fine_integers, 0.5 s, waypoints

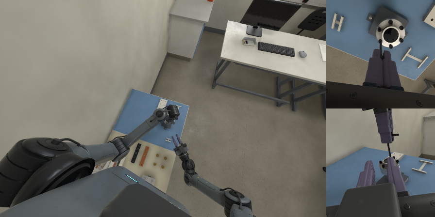R 308 -20 181, 61 79 0, 79 -61 0, 24. L 403 67 192, 0 0 -100, 90 43 0, 4. Base. Camera 207 25 1013, 29 16 -94, 47 -88 0
30842,-2020,18091,-16787,-8184,-16759,2374,40283,6682,19191,-16757,-26546,-61,445,0,0,0

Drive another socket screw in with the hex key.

30855,-2029,18096,-16795,-8182,-16762,2374,40151,6441,19162,-951,-31406,-18,5,6,-19,-4
